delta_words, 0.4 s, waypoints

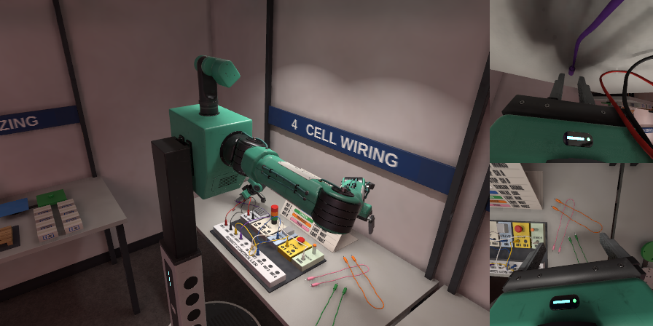R 428 751 1061, 24 94 25, 72 0 -69, 110. L -38 1053 1767, -57 70 42, -59 0 -81, 27. Base. Camera 1089, 0 42 91, 100 1 0

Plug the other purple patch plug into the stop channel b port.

R right 0 L left 6 down 20 away 4 ccw 2 B500500500
